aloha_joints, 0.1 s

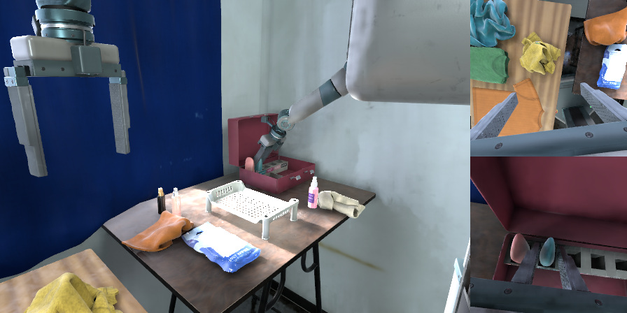R joints 35 69 -70 72 56 -23 38, 598 -694 81, 55 -15 -82, -26 -97 0, 36. L joints 77 46 -80 126 -97 96 -101, 483 199 343, 0 0 -100, 0 -100 0, 128. Torso joints 903. Base. Camera 70 454 461, 47 -84 -27, -87 -49 1
[1.340, 0.798, -1.388, 2.204, -1.692, 1.679, -1.756, 1.00, 0.612, 1.210, -1.221, 1.255, 0.980, -0.396, 0.664, 0.28, 0.903, 0.000, 0.000, 0.000]

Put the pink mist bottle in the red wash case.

[1.340, 0.798, -1.388, 2.205, -1.693, 1.678, -1.755, 1.00, 0.581, 1.276, -1.193, 1.367, 0.910, -0.425, 0.755, 0.28, 0.903, 0.000, 0.000, 0.000]
